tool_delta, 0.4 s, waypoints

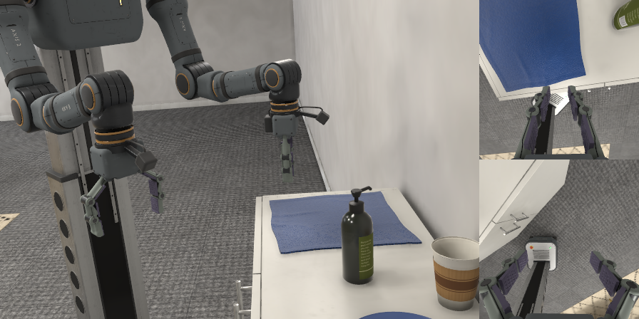R -221 350 800, 0 100 0, -74 0 -67, 106. L 82 395 1134, 0 100 1, -18 1 -98, 34. Camera 565, -3 30 95, 100 8 0

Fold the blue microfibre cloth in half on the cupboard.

R500500500500500500500 L494581507499501477500
